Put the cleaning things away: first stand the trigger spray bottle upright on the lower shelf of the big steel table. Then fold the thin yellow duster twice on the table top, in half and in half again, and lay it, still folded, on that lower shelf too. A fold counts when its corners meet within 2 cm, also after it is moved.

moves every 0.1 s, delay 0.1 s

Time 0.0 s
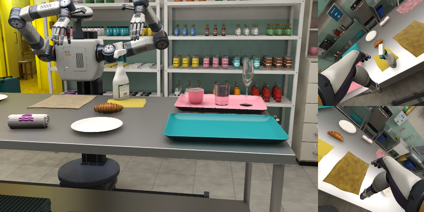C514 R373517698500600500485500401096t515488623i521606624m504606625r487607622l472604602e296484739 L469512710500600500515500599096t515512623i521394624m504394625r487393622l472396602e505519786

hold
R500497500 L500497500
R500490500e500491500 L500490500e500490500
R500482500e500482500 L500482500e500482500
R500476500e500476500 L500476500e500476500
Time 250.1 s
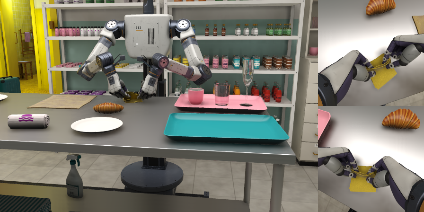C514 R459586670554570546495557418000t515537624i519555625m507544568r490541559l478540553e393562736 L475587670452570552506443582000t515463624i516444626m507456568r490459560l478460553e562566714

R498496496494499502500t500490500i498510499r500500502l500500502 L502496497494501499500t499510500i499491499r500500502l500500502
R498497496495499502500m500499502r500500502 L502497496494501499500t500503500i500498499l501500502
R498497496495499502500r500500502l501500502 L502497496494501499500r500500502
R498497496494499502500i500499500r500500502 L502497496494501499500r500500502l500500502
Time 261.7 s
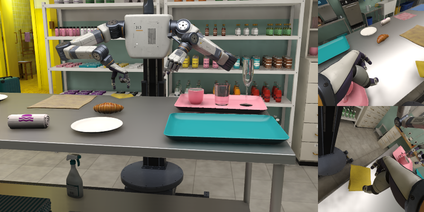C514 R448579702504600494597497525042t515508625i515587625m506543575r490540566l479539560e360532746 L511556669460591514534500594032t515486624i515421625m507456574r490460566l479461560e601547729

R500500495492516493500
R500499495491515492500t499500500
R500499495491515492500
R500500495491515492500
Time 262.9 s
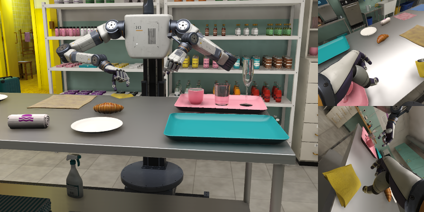C514 R449578693519586452587463468043t515507625i515587626m506543575r490540566l479539560e353539773 L511556669460591514534500594032t515486624i515421625m507456574r490460566l479461560e601547729

R485496501491514491500
R475494505490512490500
R467494511489510489500
R465496516489507488500
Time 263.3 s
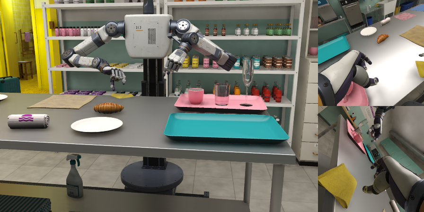C514 R443576693520576439573447458043t515507625i515587626m506543575r490540566l479539560e357546789 L511556669460591514534500594032t515486624i515421625m507456574r490460566l479461560e601547729

R473504524492500488500
R485514531495493487500e500482532
R497520533497489488500e498486517
R505524534498486489500
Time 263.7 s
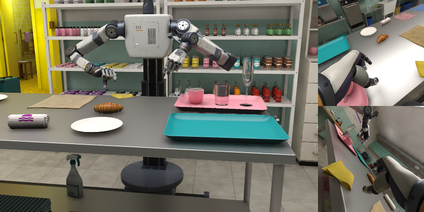C514 R433576701533564431561430464043t515507625i515587626m506543575r490540566l479539560e357541808 L511556669460591514534500594032t515486624i515421625m507456574r490460566l479461560e601547729

R507525533499485489500
R509526532499484489500
R517527519497490491500
R528528502493497493500
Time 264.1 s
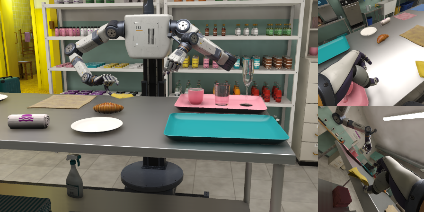C514 R436586716556556439556420477042t514508625i515587626m506543575r490540566l479539560e356539808 L511556669460591514534500594032t515486624i515421625m507456574r490460566l479461560e601547729

R534521490493502496500
R534511486
R528503487499501500500
R520500490
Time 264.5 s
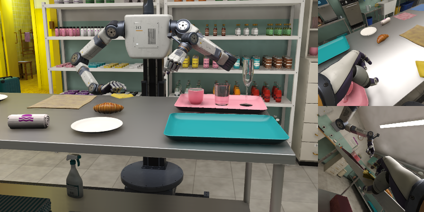C514 R448594715560547435550415484043t514507625i515587626m506543575r490540566l479539560e366555807 L511556669460591514534500594032t515486624i515421625m507456574r490460566l479461560e601547729

R511499495
R505499498
hold
hold
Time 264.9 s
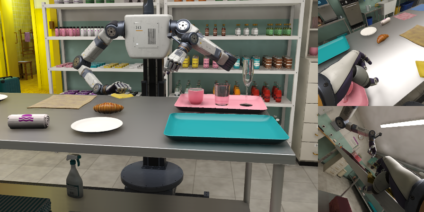C514 R454594712560547435550415484043t514507625i515587626m506543575r490540566l479539560e369559805 L511556669460591514534500594032t515486624i515421625m507456574r490460566l479461560e601547729

R499498500500501499500t501501500i500497500
R498495500501502498500t501502500i500496500
R498494500501502498500i500496500
R498495500502502498500t500503500i500495500
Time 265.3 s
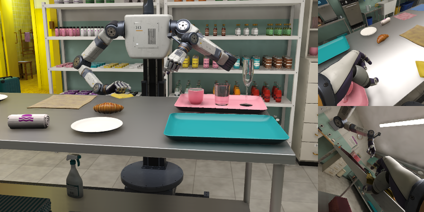C514 R454593712560547435548414483040t515508625i515584626m506543575r490540566l479539560e369559806 L511556669460591514534500594032t515486624i515421625m507456574r490460566l479461560e601547729

R498496500502502498500i500495500
R498495500502501498500t500503500i500495500
R498495500501501498500t500503500i500495500
R498495500501502498500t500503500i500495500
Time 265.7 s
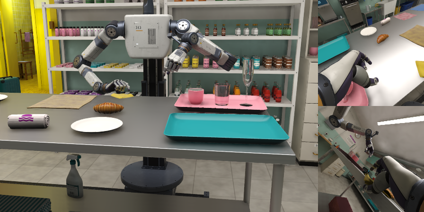C514 R453591712560547435546413479034t515511625i515578626m506543575r490540566l479539560e369558807 L511556669460591514534500594032t515486624i515421625m507456574r490460566l479461560e601547729

R498495500502502498500t500503500i500495500
R498495500502501498500t500504500i500495500
R498496501502501498500t500504500i500494500
R498496501502502498500t500505500i500494500
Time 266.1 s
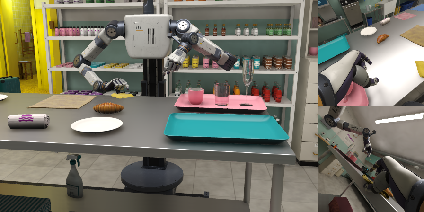C514 R452589712559547435543413476027t515515625i515572626m506543575r490540566l479539560e369557809 L511556669460591514534500594032t515486624i515421625m507456574r490460566l479461560e601547729

R498495500502502498500t500505500i500494500
R498495499501501498500t500505500i500494500
R498497499501501498500t500506500i500494500
R498499499502502497500t500506500i500494500
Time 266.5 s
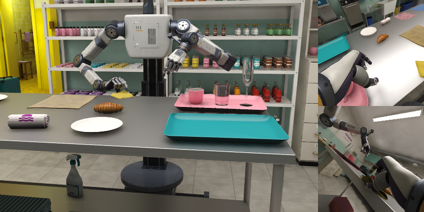C514 R451587712559547435540412473018t515521625i516565626m506543575r490540566l479539560e369556810 L511556669460591514534500594032t515486624i515421625m507456574r490460566l479461560e601547729

Rt500506500i500494500
R499502500501501498500t500506500i500494500
R498503499502501498500t500506500i501493500
R498503499502502498500t500506500i501493500
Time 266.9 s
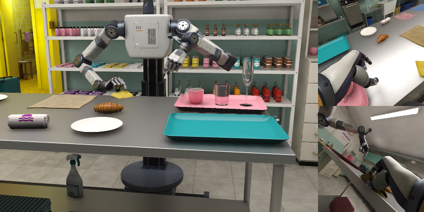C514 R451588712560547435536412470007t515528625i516558626m506543575r490540566l479539560e369557811 L511556669460591514534500594032t515486624i515421625m507456574r490460566l479461560e601547729

R498503499502502498500t500506499i501493499
R498503500502502498500t500506499i501493498
R498503500502501498500t500506499i501494498
R499503500501501498500t500506500
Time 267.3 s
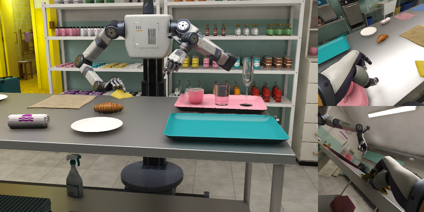C514 R450589711559547435533412467000t515533625i517552626m506543575r490540566l479539560e371557812 L511556669460591514534500594032t515486624i515421625m507456574r490460566l479461560e601547729

Rt500503499i500498499
Rt501509497i501490497m500500498r500500498l500501499
Rt502515495i503483494m501500497r500500497l501500497
Rt501511497i502488496m501500497l501500497
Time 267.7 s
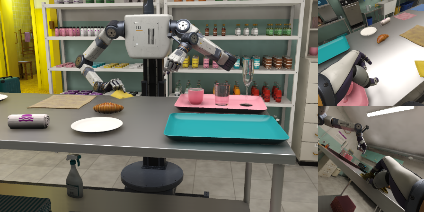C514 R450589711560546434532411466000t515535624i516552626m506543574r490540565l479539559e371558812 L511556669460591514534500594032t515486624i515421625m507456574r490460566l479461560e601547729

Rm500500497r500500497l501500497
Rt500514496i500487495m500500497r500500497l500500497
Rt501517495i502484494m500500497r500500497
R499501499t502519494i503483493m500500497r500500497l500500498
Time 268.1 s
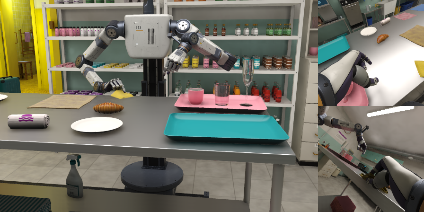C514 R450589711560546434532411466000t515534625i517551625m506543570r491540562l479539555e371558812 L511556669460591514534500594032t515486624i515421625m507456574r490460566l479461560e601547729

Rt502520493i503482492m500500497r500500497l500501498
Rt501521493i502479491m500500497l500501498
Rt502522492i504478490m500500497r499501498l500501498
Rt503522492m500500497
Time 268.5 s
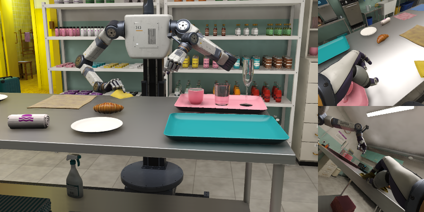C514 R449589711560546434532411466000t514535625i517552626m506544566r491540558l479540553e371558812 L511556669460591514534500594032t515486624i515421625m507456574r490460566l479461560e601547729

Ri505477490m500501498l500501499
Ri504477489m500501498r500501499l500501499
R500498501m500501499
R499493502r500501499l500501499
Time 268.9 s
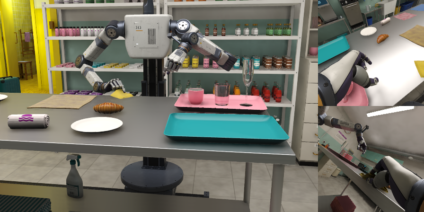C514 R449589711560546434532411466000t514535625i517552626m506544563r490541557l478541551e371558812 L511556669460591514534500594032t515486624i515421625m507456574r490460566l479461560e601547729

R498486503501500500500t502518494i503481492r500501499
R497480504502499501500t501511496i502487495
R497478505503498502500t501511497r500502499
R497478505503498503500i501487495
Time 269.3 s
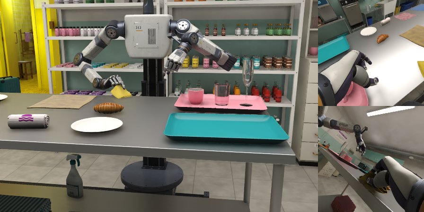C514 R448583713560548436533413464000t515535625i517552626m506545563r490542556l478542551e369554813 L511556669460591514534500594032t515486624i515421625m507456574r490460566l479461560e601547729

R497481505503498502500
R497486504502499502500
R498491502501499501500
R500495501
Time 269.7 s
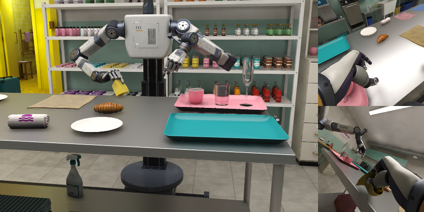C514 R447576715559553439537415462000t514535625i516553626m506545563r490543555l478542551e363547814 L511556669460591514534500594032t515486624i515421625m507456574r490460566l479461560e601547729

R500498500
R500500500500500500500
hold
hold
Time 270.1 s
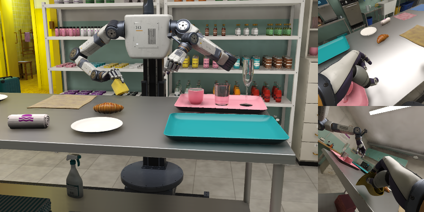C514 R447576715559553440537415462000t514535625i516553626m506545563r490543555l478542551e362546813 L511556669460591514534500594032t515486624i515421625m507456574r490460566l479461560e601547729

R497501506501499501500 L501489501496501501500
R494502512501498502500 L502478502492502501500
R491504519501496502500 L503466503488503501500
R489506523502495502500 L503458504486503502500
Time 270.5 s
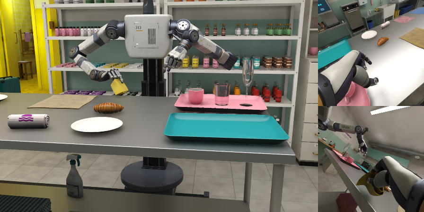C514 R445576718560555441539416462000t514535625i516553626m506545563r490543555l478542551e361543814 L512550669460591508535507593032t515486624i515421625m507456574r490460566l479461560e602546729

R488509525503495503500 L504452504484504502500
R488511525503495503500 L504449503482504502500
R489514524502494503500 L505448503481504502500
R491517523502494502500 L504448504481505503500
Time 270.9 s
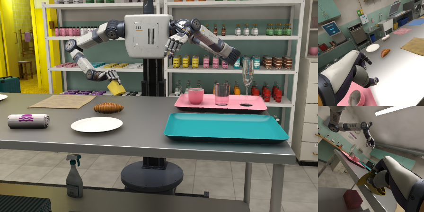C514 R440580728561559448545419462000t514535625i516553626m506545563r490543555l478542551e355532815 L513530670458590488540530587032t515486624i515421625m507456574r490460566l479461560e606540728

R492520522502494502500 L504449504482505502500
R493521520502495503500 L504452503483504502500
R494520517502496503500 L504457503485504502500
R495518514502496502500 L503464503487503502500
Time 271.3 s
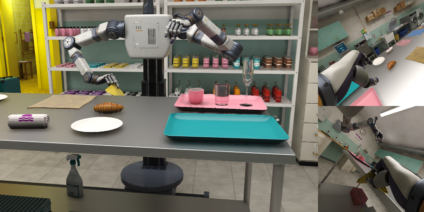C514 R437588737563563454551422464000t514535625i516553626m506545563r490543555l478542551e353526814 L515509671456584468544552573032t515486624i515421625m507456574r490460566l479461560e609533727

R496514510502497501500 L502472502490502502500
R497510508501498501500 L501480501493502501500
R499505504 L501489500
hold
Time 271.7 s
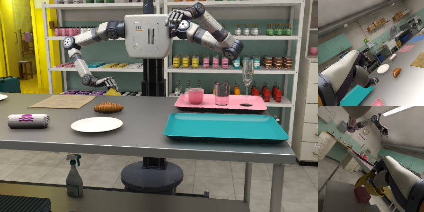C514 R435594741563564457554423464000t515535625i516553626m506545563r490543555l478542551e353526813 L515499672453578459546561565032t515486624i515421625m507456574r490460566l479461560e609530726

hold
R500500500
hold
L500500500499500500500
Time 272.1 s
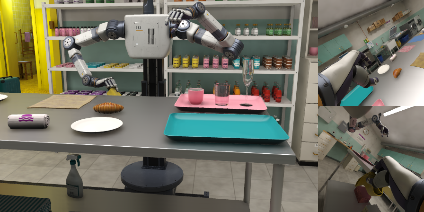C514 R435594741563564457554424464000t515535625i516553626m506545563r490543555l478542551e353526813 L516498672453578459546561565032t515486624i515421625m507456574r490460566l479461560e609530726

hold
hold
hold
hold
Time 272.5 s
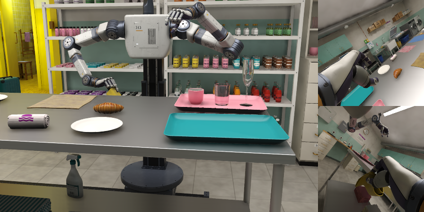C514 R435594741563564457554424464000t515535625i516553626m506545563r490543555l478542551e353526813 L516498672453578458546562564032t515486624i515421625m507456574r490460566l479461560e609530726

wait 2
R500501500 L500501500
R500504500e500503500 L500504500e500504500
R500508500e500508500 L500508500e500508500
R500512500e500512500 L500512500e500513500
R500516500e500517500 L500517499e500517500
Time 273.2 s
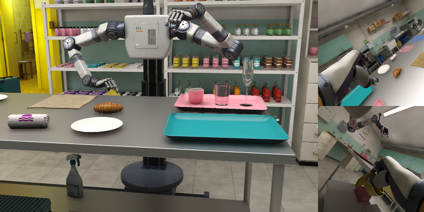C514 R435596742563564457554424464000t515535625i516553626m506545563r490543555l478542551e353528813 L516500672453578458546562564032t515486624i515421625m507456574r490460566l479461560e609532726

R500521500e500521500 L500521500e500521500
R500525500e501525500 L500525500e501524502
R500527500e502526501 L500527500e501525503
R500525500e501525501 L500525500e501524503
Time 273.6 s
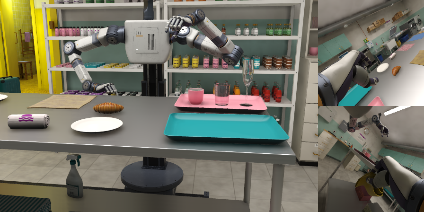C514 R435604742563564457554424464000t515535625i516553626m506545563r490543555l478542551e353537814 L516508671453578458546562564032t515486624i515421625m507456574r490460566l479461560e609540727

R500522500e500522500 L500522500e500522501
R500521500e500521500 L500521500e500521500
R500520500e500520500 L500520500e500521499
R500521499e500521500 L500521500e500521500
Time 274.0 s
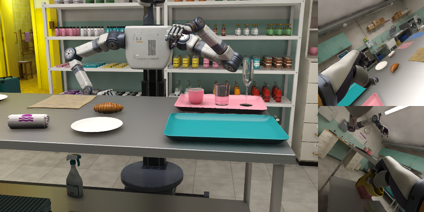C514 R435614742563564457554424464000t515535625i516553626m506545563r490543555l478542551e353546814 L516518671453578458546562564032t515486624i515421625m507456574r490460566l479461560e610549727

R500520500e500520500 L500520500e500520500
R500520500e500520500 L500520500e500520500
R500520500e500520500 L500520500e500520500
R500520500e500520500 L500520500e500520500
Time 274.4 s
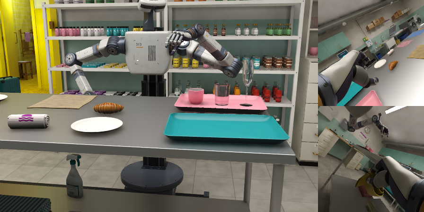C514 R435622742563564457554424464000t515535625i516553626m506545563r490543555l478542551e353555814 L516527671453578458546562564032t515486624i515421625m507456574r490460566l479461560e610558727

R500520500e500520500 L500520500e500520500
R500520500e500520500 L500520500e500520500
R500520500e500520500 L500520500e500520500
R500519500e499519500 L500519500e500519500
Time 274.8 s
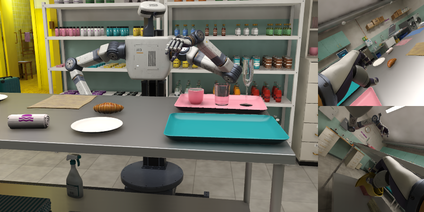C514 R435631741563564457554423464000t515535625i516553626m506545563r490543555l478542551e354563814 L516535671453578458546562564032t515486624i515421625m507456574r490460566l479461560e610566727

R500519500e499519500 L500519500e500519500
R500519500e499519500 L500520500e500520500
R500519500e499519500 L500519500e500520499
R500520500e500521500 L500520500e500521500
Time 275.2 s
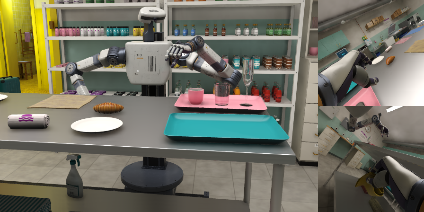C514 R435639741563564457554424464000t515535625i516553626m506545563r490543555l478542551e353571814 L516543671453578458546562564032t515486624i515421625m507456574r490460566l479461560e610574727

R500521500e500521500 L500521500e501521501
R500522500e500521500 L500521500e501521501
R500520500e500520500 L500520500e500520500
R500519500e500519500 L500519500e500520500
